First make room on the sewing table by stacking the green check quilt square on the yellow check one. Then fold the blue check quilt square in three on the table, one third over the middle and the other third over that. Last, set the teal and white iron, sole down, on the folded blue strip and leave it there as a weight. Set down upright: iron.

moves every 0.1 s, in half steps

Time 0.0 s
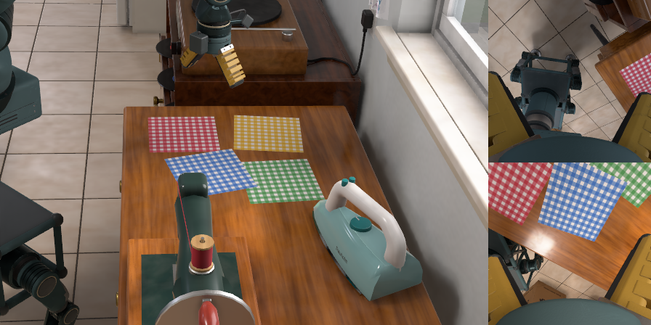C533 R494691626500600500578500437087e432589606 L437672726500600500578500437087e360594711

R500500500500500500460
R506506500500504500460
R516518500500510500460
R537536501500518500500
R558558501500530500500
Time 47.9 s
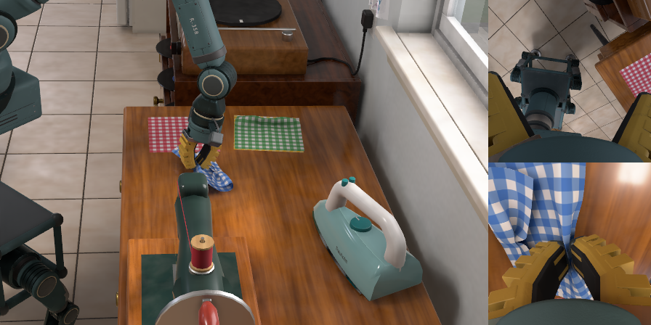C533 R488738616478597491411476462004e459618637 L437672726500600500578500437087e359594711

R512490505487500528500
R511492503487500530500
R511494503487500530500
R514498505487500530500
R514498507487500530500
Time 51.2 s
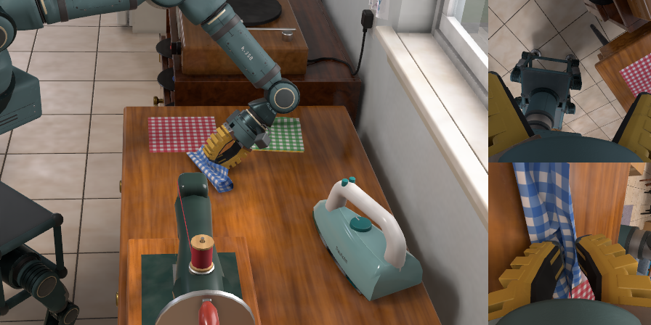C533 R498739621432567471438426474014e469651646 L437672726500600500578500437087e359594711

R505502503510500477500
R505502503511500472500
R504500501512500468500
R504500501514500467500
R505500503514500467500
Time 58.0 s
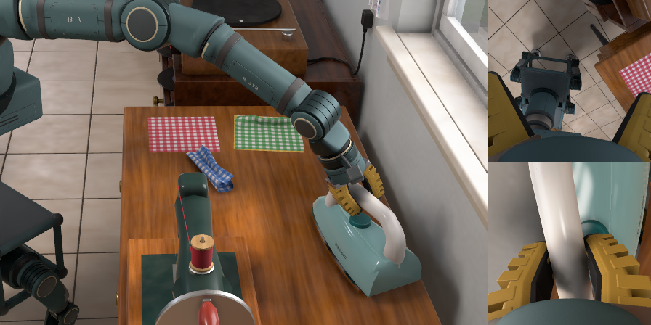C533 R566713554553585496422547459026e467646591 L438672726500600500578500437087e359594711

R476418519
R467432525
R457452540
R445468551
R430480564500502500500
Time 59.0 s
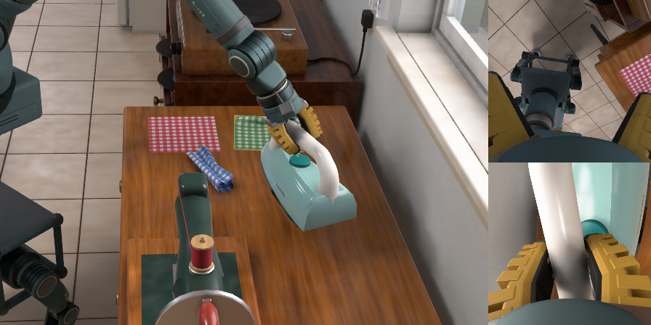C533 R536699581554584494421547461026e448603603 L438672726500600500578500437087e359594711

R419492571
R419492571501502502500
R421494570
R422494572500502500500
R420494572500502500500
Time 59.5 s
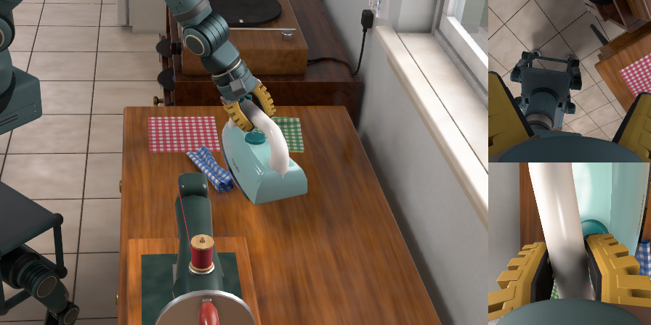C533 R515699600553584493420547462026e437591610 L438672726500600500578500437087e359594711

R420496572
R425500569500502500500
R430506566500502500500
R449508548
R465508532
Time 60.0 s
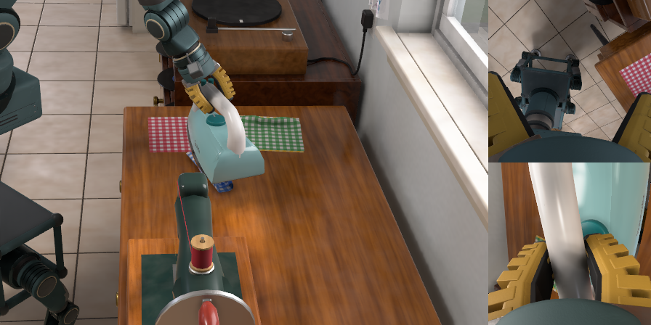C533 R496701617553584492420547464026e429586616 L438672726500600500578500437087e360594711

R485502512498502501500
hold
hold
hold
hold
hold
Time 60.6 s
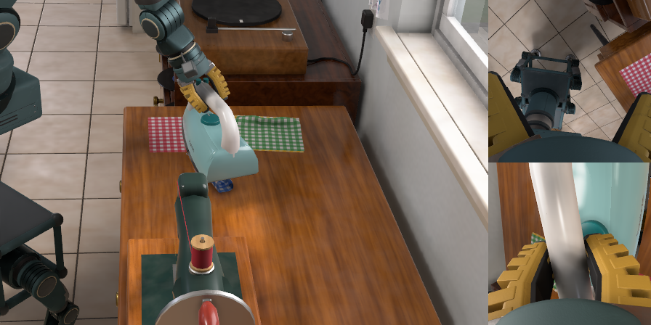C533 R495702618553584491419547464026e429586618 L438672726500600500578500437087e359594711

R498506501
R500518500
R502526501
R503528503
R503526503
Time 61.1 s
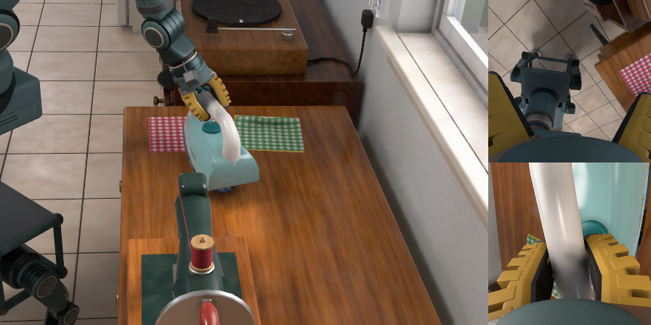C533 R496707619553584491419547464026e435589618 L438672726500600500578500437087e359594711

R505522503
R507520502
R505518503
R502514501
R501510502
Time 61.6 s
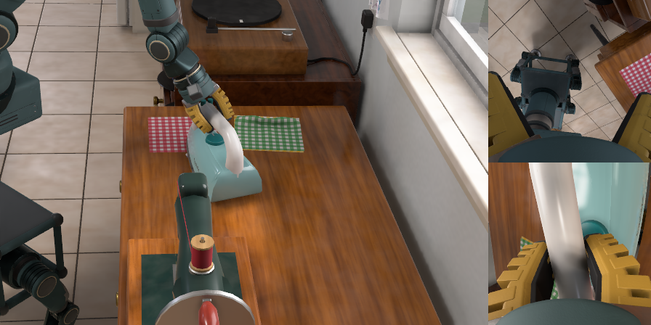C533 R497715620553584491419547464026e441594620 L438672726500600500578500437087e359594711

R498508501
R496506501
hold
hold
R498500501
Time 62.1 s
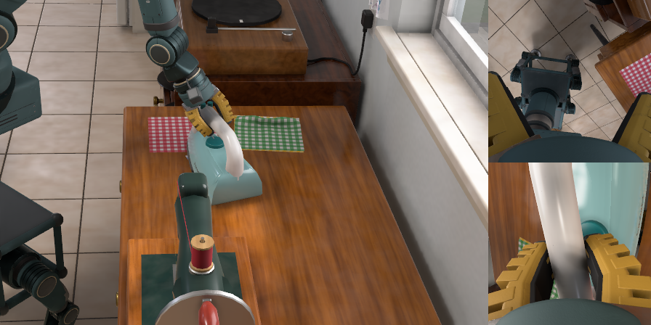C533 R497716620553584491419547464026e443596620 L437672726500600500578500437087e359594711

hold
R498494501
hold
hold
hold
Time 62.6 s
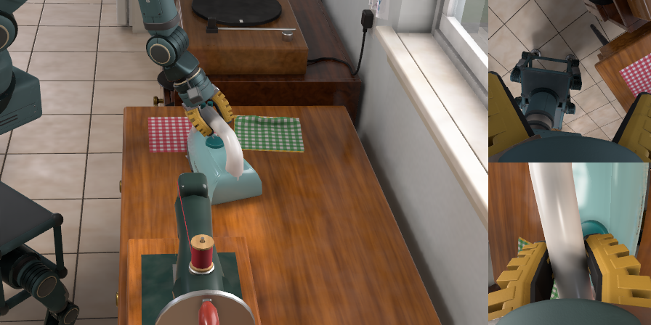C533 R497716620553584491419547464026e443595620 L438672726500600500578500437087e359594711

R498494501
hold
hold
hold
R498492501
hold
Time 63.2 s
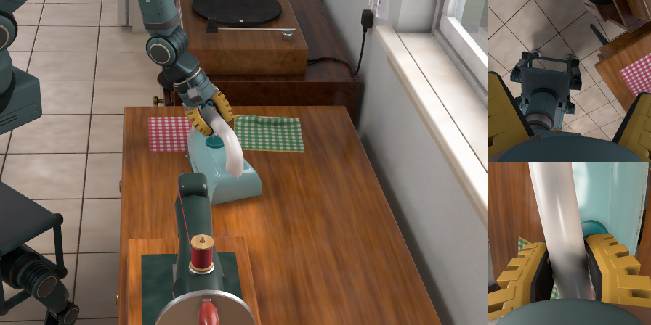C533 R497716620553584491419547464026e442595620 L438672726500600500578500437087e359594711

hold
hold
hold
R498500501500500500532
hold
hold
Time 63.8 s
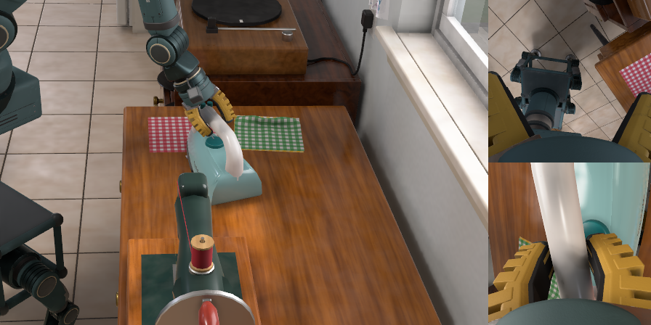C533 R497716620553584491419547464043e443595620 L437672726500600500578500437087e359594711

R498500499
hold
hold
hold
hold
R494494502
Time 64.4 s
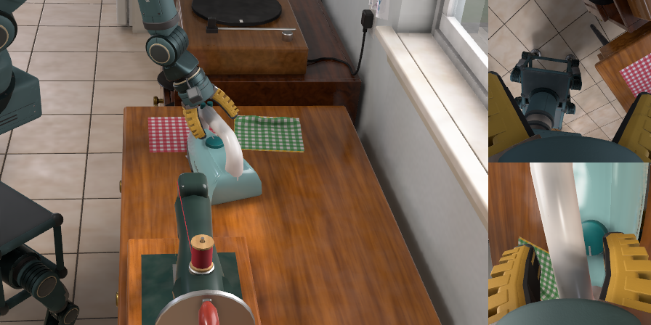C533 R497716620553584491419547464056e443595620 L437672726500600500578500437087e359594711

R486482502
R472458505
R458436507
R448424507
R442426507
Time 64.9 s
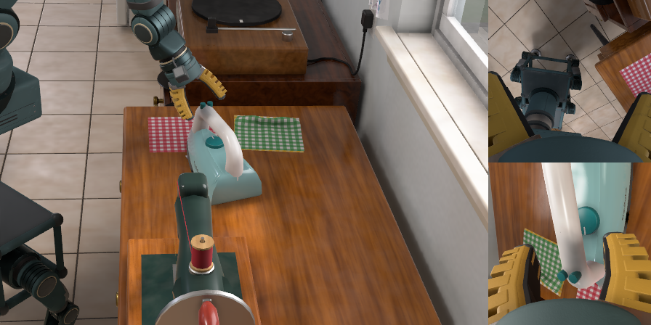C533 R489703621553584491419547464057e429585616 L437672726500600500578500437087e360594711

R437434504500500500500
R436444502
R450462498
R469476500
R486488502
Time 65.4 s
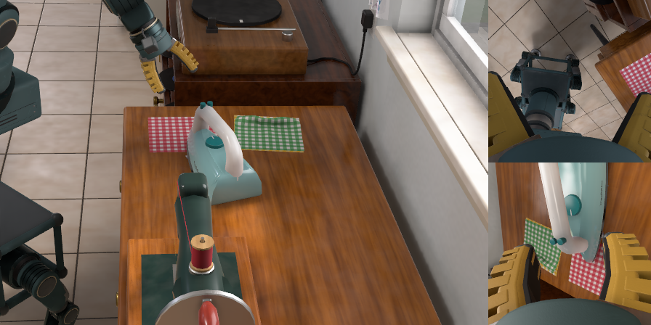C533 R475691621553584492419547464056e411581594 L437672726500600500578500437087e359594711

hold
hold
hold
hold
R500500500
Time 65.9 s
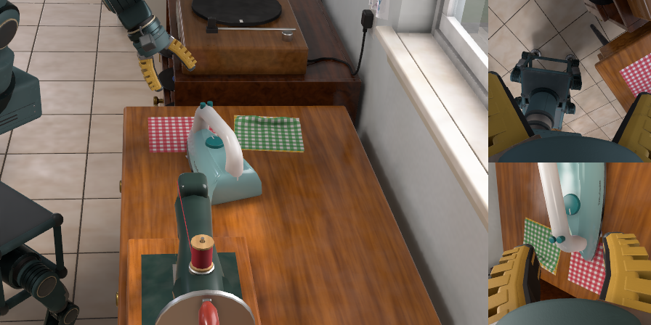C533 R474690621553584491419547464056e410581593 L437672726500600500578500437087e359594711

hold
hold
hold
hold
hold
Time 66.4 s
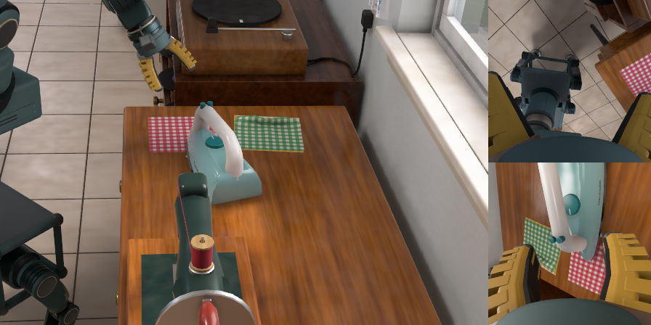C533 R474690621553584491419547464056e410581593 L437672726500600500578500437087e359594711

done
